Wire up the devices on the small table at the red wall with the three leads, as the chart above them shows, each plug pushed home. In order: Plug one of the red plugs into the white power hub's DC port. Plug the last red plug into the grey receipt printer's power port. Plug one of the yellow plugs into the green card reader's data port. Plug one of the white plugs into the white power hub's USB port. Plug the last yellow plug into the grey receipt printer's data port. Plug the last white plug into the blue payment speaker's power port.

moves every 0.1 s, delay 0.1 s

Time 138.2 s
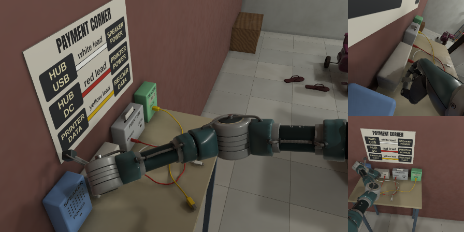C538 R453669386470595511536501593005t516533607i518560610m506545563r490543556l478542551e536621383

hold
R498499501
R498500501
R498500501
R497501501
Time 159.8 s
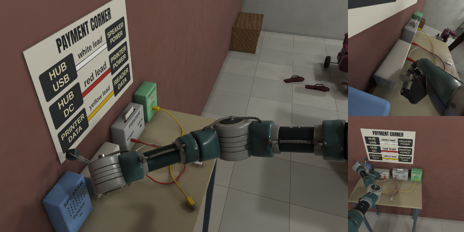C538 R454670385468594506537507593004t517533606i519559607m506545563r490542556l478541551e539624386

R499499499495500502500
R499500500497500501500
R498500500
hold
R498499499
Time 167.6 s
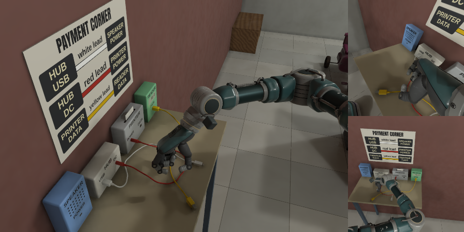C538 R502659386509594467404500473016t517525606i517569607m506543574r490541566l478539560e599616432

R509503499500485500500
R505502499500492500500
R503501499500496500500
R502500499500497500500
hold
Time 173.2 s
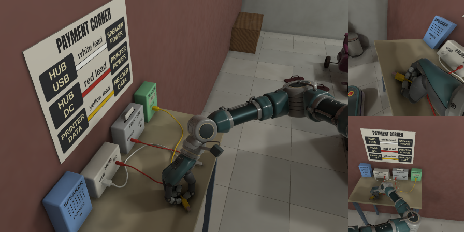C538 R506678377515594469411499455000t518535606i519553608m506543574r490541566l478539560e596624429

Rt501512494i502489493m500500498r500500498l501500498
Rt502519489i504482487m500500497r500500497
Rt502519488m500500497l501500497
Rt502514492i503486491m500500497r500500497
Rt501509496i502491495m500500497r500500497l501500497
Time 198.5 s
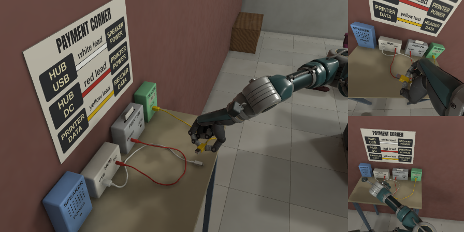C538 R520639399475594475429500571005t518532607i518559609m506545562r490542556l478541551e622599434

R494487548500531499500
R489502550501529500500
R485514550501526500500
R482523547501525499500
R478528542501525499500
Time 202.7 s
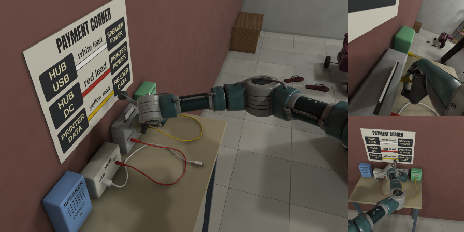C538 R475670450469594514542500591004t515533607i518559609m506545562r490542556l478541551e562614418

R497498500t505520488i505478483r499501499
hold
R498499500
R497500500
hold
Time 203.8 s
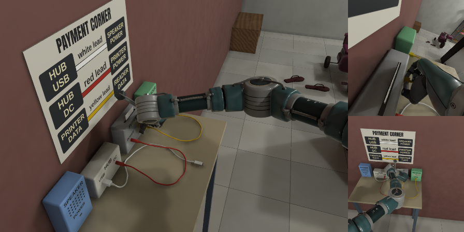C538 R474670450469594514541500591003t514533606i518559608m506545562r489543556l478541551e561614417

hold
hold
R500499499500497500500
R501499499500495500500
R503499499500494500500
R504499498500494500500
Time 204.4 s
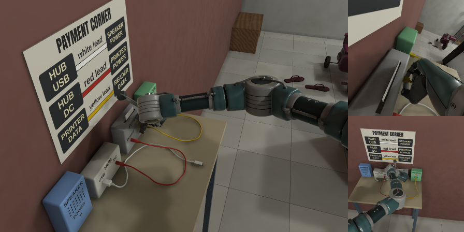C538 R475670450468594512536500593004t516533607i518559608m506545562r489543556l478541551e564614419

R504499498500496500500
hold
R502499498
hold
Rt504516492i504483489
Rt501506498i501494497
Rt500499500i500501500
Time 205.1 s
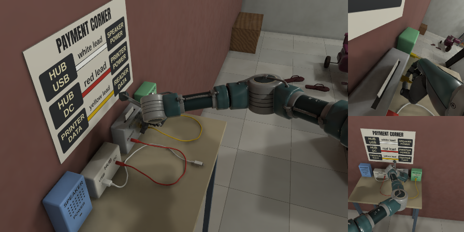C538 R475670450468594511532500595005t518532607i518558609m506545562r489543556l478541551e566614420

Rt499499500
Rt500498500i500502500
Rt500497500i500502499
Rt499494500i499507499m500499502r500499501l500499501
Rt499491500i499509499m500499506r500499502l501498503
Rt499495500r500500505l501498505
Rt500500499m500500506r500499504
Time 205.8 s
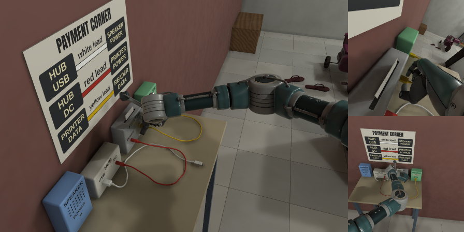C538 R476670450468594511532500595018t517523607i517568608m506544566r490542557l478540553e566614420

Rt500502499m500500506r500499507
Rl500501503
R501498498m500500503r500499504l500500504
R504492497r500500502l500500502
R509483496500498500500m500500501l501500501
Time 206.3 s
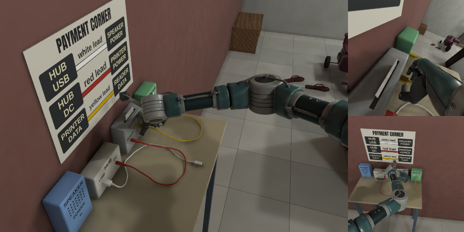C538 R476669449468594511532500595017t517524606i517570608m506544573r490540565l478539559e567614421

R516474493500492500500l501500501
R522471490500485500500
R523477488500478500500e541486521
R520485487500472500500
R517491487500470500500
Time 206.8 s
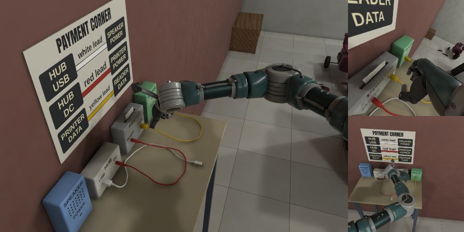C538 R485657445466594502506500600017t517525606i517570608m506544574r490541566l479539560e585607431

R516495488500469500500
R515496488500469500500
R515495488499469500500
R515495488499470500500
R515495489500470500500
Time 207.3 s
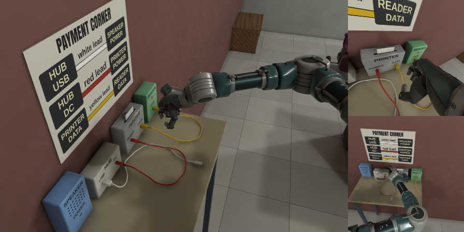C538 R494654438471594483450500587017t517525606i517570608m506544574r490541566l479539560e605605435

R514495488500469500500
R514495488500469500500
R513496488499470500500e514495500
R511497489499470500500e508497500
R509500489500469500500e501502500
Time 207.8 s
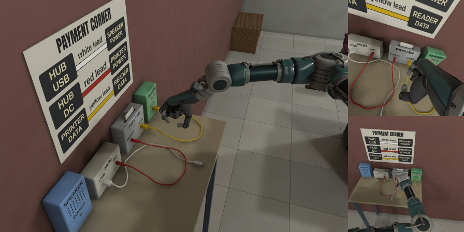C538 R501652431485594470411500546017t517525606i517570608m506544574r490541566l479539560e614603435

R507502490500469500500e493505500
R505502490500469500500
R503504490500469500500
R502505490500469500500
R502505490500469500500
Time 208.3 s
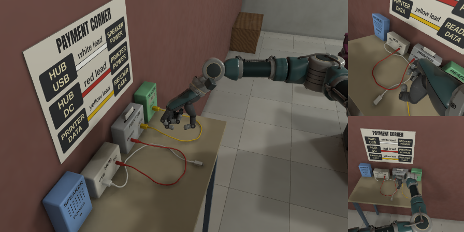C538 R505654426504594466401500489017t517525606i517570608m506544574r490541566l479539560e606607434

R503506489500469500500
R503505489500469500500
R502505490500469500500e465503493
R502506490500470500500
R502505489501470500500
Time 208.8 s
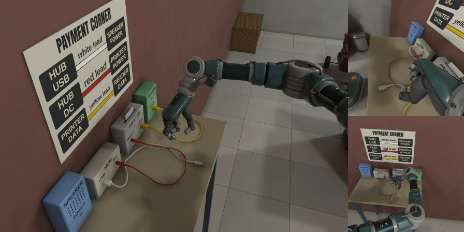C538 R506657422522594473423500436017t517525606i517570608m506544574r490541566l479539560e589610431

R503505489501471500500
R503504490500474500500
R503504492500478499500
R502502495500485499500
R501501496500492500500
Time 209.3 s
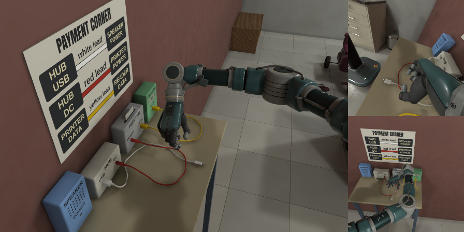C538 R508660418532594486462500408017t517525606i517570608m506544574r490541566l479539560e576612426

R501500498501496500500
R501500498501498500500
hold
R501500498500499500500
hold
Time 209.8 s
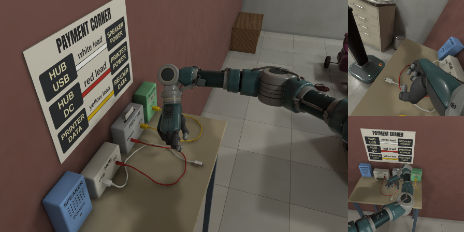C538 R508661417532594489467500406017t517525606i517570608m506544574r490541566l479539560e575612426

hold
hold
R507505495500501500500t500499500i500501500
R515512492500502500500
R522520489500504500500e525505510
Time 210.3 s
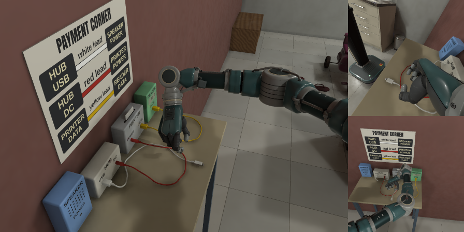C538 R511663416532594488467500406018t517524606i517570608m506544574r490541566l479539560e579613427

R525524487500504500500t500499500e529507509
R520524489500503500500
R511523493
R504519496
R501515497
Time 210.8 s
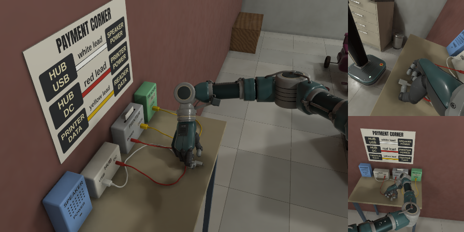C538 R519676412532594487462500407019t517523606i517571608m506544574r490541566l479539560e588617430

R499508497
R499502496
R500499496
hold
R501499498
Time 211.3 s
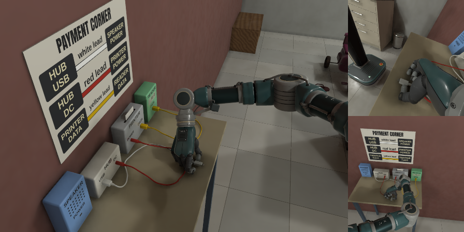C538 R519678411532594487462500407019t517523606i517571608m506544574r490541566l479539560e588619429

hold
hold
hold
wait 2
R500500498t500505500i500495500
hold
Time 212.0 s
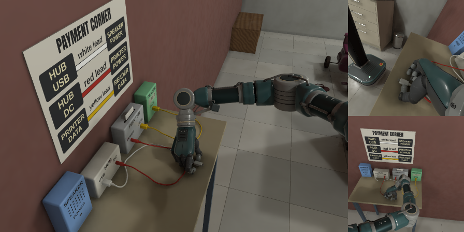C538 R519678410532594487462500407019t517523606i517570608m506544574r490541566l479539560e588619429

Ri500495500
Ri500495500
Rt500501500i500495500
Rt501502500i501495500
Rt501503500i501495500
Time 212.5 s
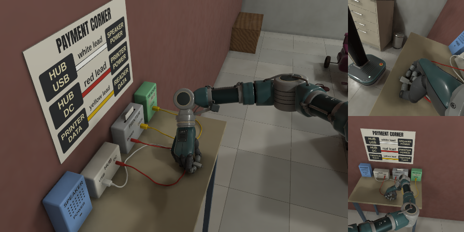C538 R519678410532594487462500407010t517528606i518562608m506544574r490541566l479539560e588619429

Rt500504500i501495500
R501500499t500504500i501495500
Rt500502500i500499500
Rt501506497i501493496m500500499r500500499l500500499
Rt501514492i502486490m500500497r500500497l500500497
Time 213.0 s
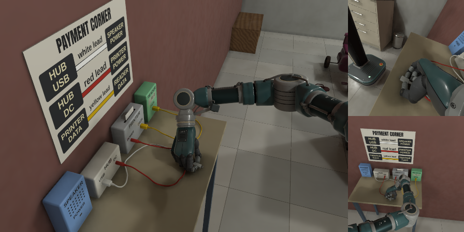C538 R519678410532594487462500407004t518532607i519558609m506544574r490541566l479539560e588619429

Rt502520488i504481486
Rt502519489m500500497r500500497l501500497
Rt502516491i502482489m500500497r500500497l501501498
Rt502512494i502486492m500500497l501501498
Rt501510495i502488493m500500497r500500497l500501498
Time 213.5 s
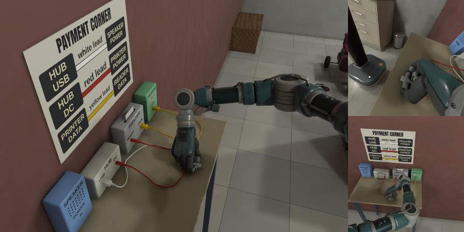C538 R519678410532594487462500407003t517533606i518558608m506544569r490540562l479540555e588619429

R500500499t502512493i503486491m500500497l500500498
Rt502514492i504484490m500500497r500501497l500500498
R501496498t502518490i504481488m500500497r500501497l500501498
R503488495500501500500t502519488i504480486m500500497l500501498
R504479489500506500500t502516491i504483489r500501498l500501498
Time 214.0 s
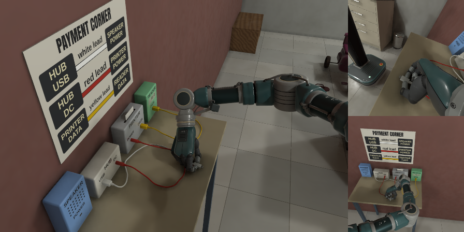C538 R519677410532594487462500407003t518533607i518558609m506544565r490541558l478541552e589618430

R504474483500513500500t501511494i502487492m500501498r500501498l500501498
R502477477500520500500t501509495i502489493e525489508
R498485473500526500500r500501499e527490507
R495492471500529500500t501511494i498487491
R495496471500530501500t502513493i501485490l500500501
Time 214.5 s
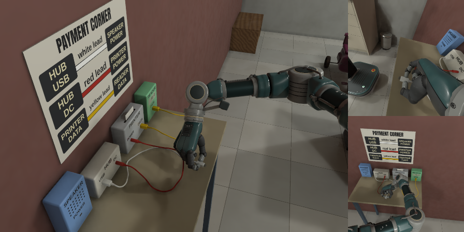C538 R519667399526594477433501425003t517533606i520557609m506545562r490542555l478542550e602613433

R495497471500531501500t503515491i502483488
R495497470500531500500t503517490i502482487
R495497470500530500500t503519488i504480485
R495497472500528500500t502521487i505479484
R495497473500527500500
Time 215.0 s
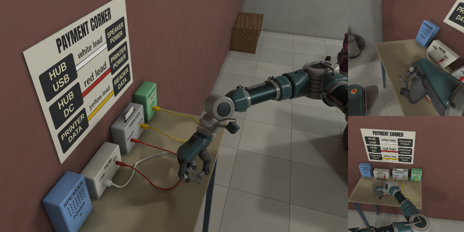C538 R515665383510594468404501473003t518533607i518557609m506545562r490543555l478542551e610610434

R492497473500527500500
R489496471500528501500
R485496469500530501500
R482496468500531500500
R479497467500531500500
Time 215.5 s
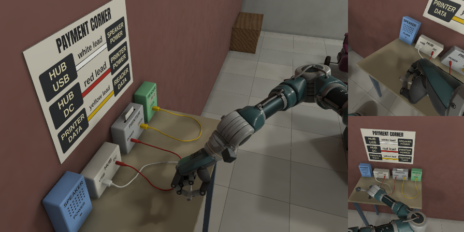C538 R508664368492594467403501525003t518533607i518557609m506545562r490543555l478542551e596617432

R478497467500531500500
R477498467501531500500
R477497468501531500500
R476498473501532500500e440515454
R473500480501532500500e448511453
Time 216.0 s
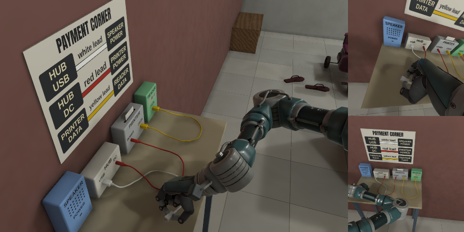C538 R495662351474594476432501574003t518533607i518557609m506545562r490543555l478542551e563629413

R470502488501531499500e458509455
R467504495501530499500e465504458
R465505501501530499500e467491463
R464505505500531500500t501519488i504481486e470484466
R464504507500530501500t502521487i505479484e473485464
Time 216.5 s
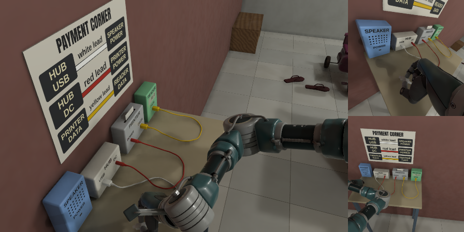C538 R476664349467594495485500599003t518533607i518557609m506545562r490543555l478542551e543628391

R464505506501529500500e475485460
R465508506501525500500e477482460
R469509506500520500500e480480463
R479507505500512500500e488485474
R488505503500505501500e494492486
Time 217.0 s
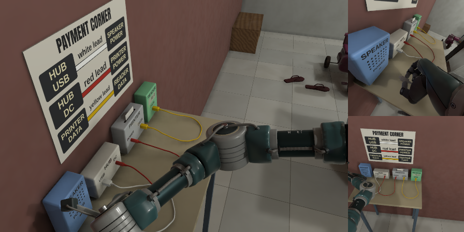C538 R458668354468594511531500595003t518533607i518557609m506545562r490543555l478542551e532619371

R494503502
R497501501t501517490i504482488
R499501501t500512493i503486491m500500499r499501499l500500499
Rt500509495i502489493
Rr500501500
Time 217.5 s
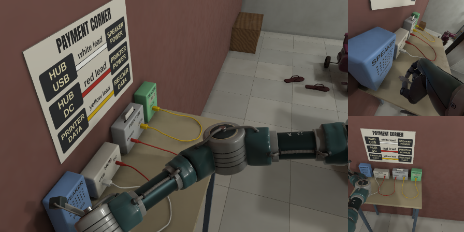C538 R455670355467594511533500594003t518533607i518557609m506545562r490543555l478542550e531618370

Rm500500501l501500500
hold
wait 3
R502499500
hold
hold
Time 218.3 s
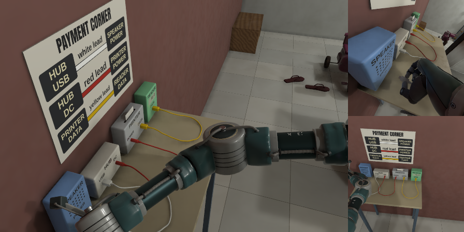C538 R455670355467594511533500594003t518533607i518557609m506545562r490544555l478542550e531619370

hold
R494499501
R487498503500499499500
R483497505
R483498505t500510494i503488492r500499500l500500501
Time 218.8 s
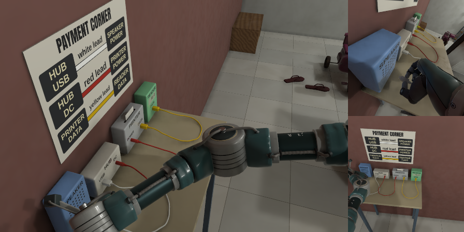C538 R450669356468594511532500595003t518533607i518557609m506545562r490544555l478542550e530617366

R486499505500499500500
R489499503t500512493i503486491
R493498502
R496498501t500509495i502489493
R498499501
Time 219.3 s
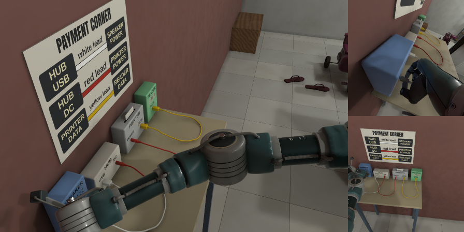C538 R445669358469594510531500595003t517533607i519558609m506545562r490543556l478542551e528615360

Rt502511494i503486491
Rt502513493i503484490
Rt503515492i504483488
Rt503517490i504481486
Rt503519489i504480485
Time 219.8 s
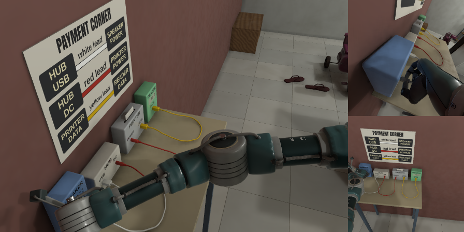C538 R444669359468594510531500595003t516533607i519558609m506545562r490543556l478542551e528615359

Rt504520488i505479484
hold
hold
R498499500500502500500
R497499501500503500500
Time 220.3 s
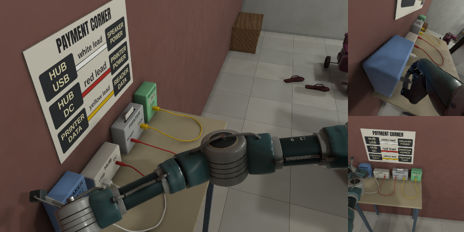C538 R444669359469594511533500595003t516533607i518558609m506545562r490543556l478542551e528615358

R496499501500503500500
R496500501500503501500
R496499500500503501500
R497499500500503500500
hold
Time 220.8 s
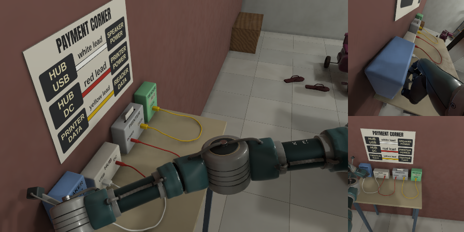C538 R443669359470594512538500593003t515534606i518558609m506545562r490543556l478542551e527614351

R499499500501501500500
R499500500
hold
hold
R498499501
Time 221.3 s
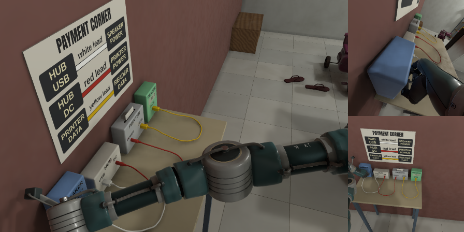C538 R443669359470594513539500592003t515534606i518558609m506545562r490543556l478542551e527613348

hold
R499499501500500501500
hold
hold
R502499500500498500500
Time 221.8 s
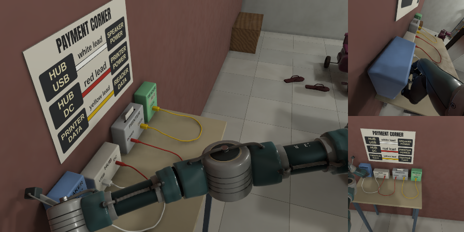C538 R443669359469594513539500592003t515534607i518558609m506545562r490543556l478542551e527613348

R503499500500495500500
R504499499500494500500
R506499499500495500500
Rt505518489i505480485
Rt504515491i504483488
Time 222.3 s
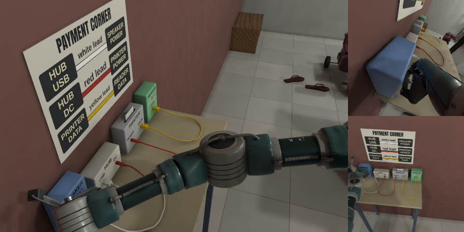C538 R443669359468594511531500595003t518533607i518557609m506545562r490543556l478542551e528615359

R504499499t503518490i504482487
Rt503520488i505480485
Rt502521487i505480484
R502499500
hold
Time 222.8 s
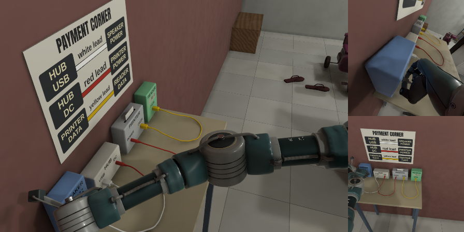C538 R443669359468594510531500595003t519533607i518557609m506545562r490543556l478542551e528615359

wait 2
Rt501518490i504482487
Rt501508496i502492495
Rt500499500i500501500
hold
Rt500498500i499502500
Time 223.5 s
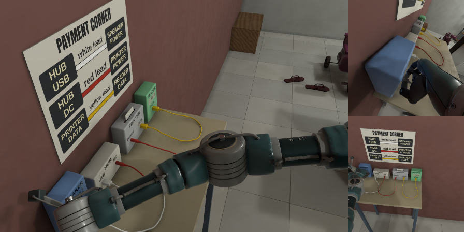C538 R444669359469594511532500595004t519532607i519558609m506545562r490543556l478542551e528615359

Rt500497500i499502500
Rt500495499i499505499m500500501r500500501
Rt499491499i499511499m500499505r500499502l500500503
Rt498495499i499509499m500499506r500498506l500499504
Rt498499500m500500506r500499504l501497506
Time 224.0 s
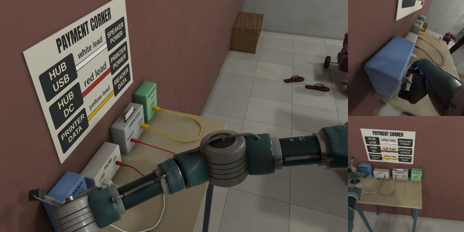C538 R444669359468594511532500595016t519524607i517566608m506544565r490542557l478542552e528615359

Rm500500506r500499506l501498503
Rm500499505r500499505
R502499499m500499504l500500502
R506492498
R511484497r500500501
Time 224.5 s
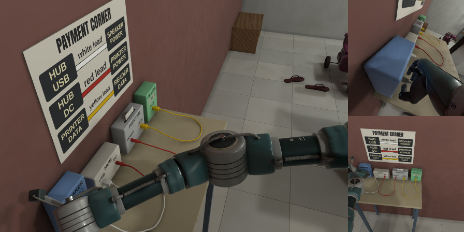C538 R444669358468594510532500595017t517525607i517569608m506543574r490540565l478540558e528615360

R520474494l501500501e503489526
R529467490e503480531
R536467489e504477531
R539472488l500499501e505477527
R533480489e503477517
